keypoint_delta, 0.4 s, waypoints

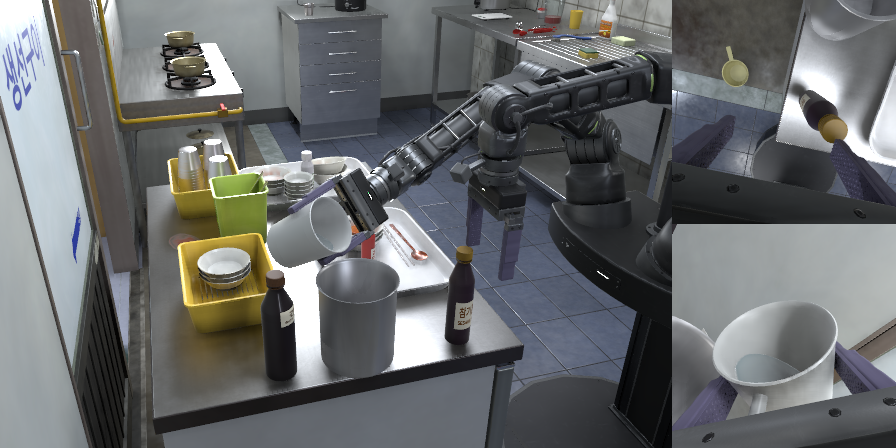R -51 536 997, -75 24 -62, -49 -83 27, 97. L 260 560 956, 0 100 0, -27 0 96, 110. Camera 777, -1 46 89, 100 1 0

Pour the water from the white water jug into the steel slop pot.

R506502496486489508507495497 L500500500500500500500500500
